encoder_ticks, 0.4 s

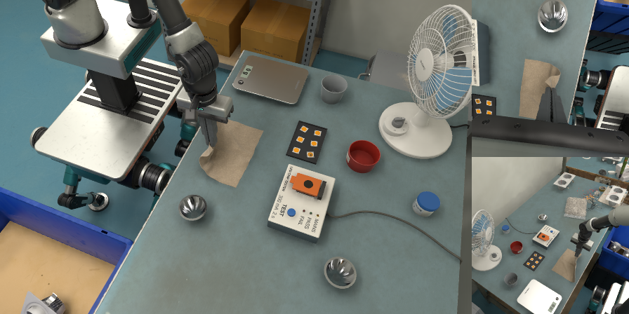R joints -76 38 -5 106 8 33 65, 172 473 86, -1 5 -100, 0 -100 -5, 2. Torso joints 187. Camera 702 757 890, -52 -21 -83, -37 93 -1
1186,2478,1987,3259,2143,2428,2783,2,187

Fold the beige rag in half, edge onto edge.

1178,2485,1982,3245,2138,2443,2793,0,187
